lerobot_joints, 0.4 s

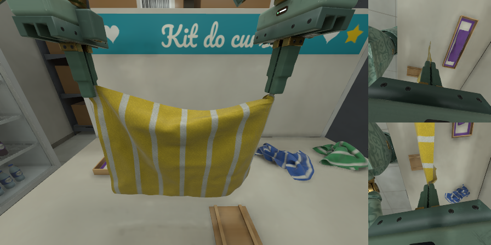R joints 158 27 -96 75 -119 159 68, 481 -166 1189, 0 0 -100, 99 15 0, 2. L joints 166 27 -110 77 -98 142 -96, 482 174 1182, 0 0 -100, 100 0 0, 2. Torso joints 157. Base. Head 0 24. Camera 247 0 1222, 91 0 -41, 0 -100 0
{"right_j1.pos": 157.6, "right_j2.pos": 27.3, "right_j3.pos": -95.5, "right_j4.pos": 75.3, "right_j5.pos": -118.7, "right_j6.pos": 158.5, "right_j7.pos": 68.0, "right_grip.pos": 1, "left_j1.pos": 165.8, "left_j2.pos": 27.4, "left_j3.pos": -110.4, "left_j4.pos": 77.1, "left_j5.pos": -97.8, "left_j6.pos": 141.9, "left_j7.pos": -96.4, "left_grip.pos": 2, "t1.pos": 157.1, "forward.pos": 0.0, "left.pos": 0.0, "turn_left.pos": 0.0, "pan.pos": 0.0, "tilt.pos": 24.0}

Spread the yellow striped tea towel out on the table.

{"right_j1.pos": 157.7, "right_j2.pos": 27.3, "right_j3.pos": -95.4, "right_j4.pos": 75.4, "right_j5.pos": -118.7, "right_j6.pos": 158.6, "right_j7.pos": 68.2, "right_grip.pos": 0, "left_j1.pos": 165.9, "left_j2.pos": 27.6, "left_j3.pos": -110.3, "left_j4.pos": 77.6, "left_j5.pos": -97.9, "left_j6.pos": 141.7, "left_j7.pos": -96.2, "left_grip.pos": 0, "t1.pos": 157.2, "forward.pos": -20.9, "left.pos": 26.0, "turn_left.pos": 0.1, "pan.pos": -0.1, "tilt.pos": 24.1}
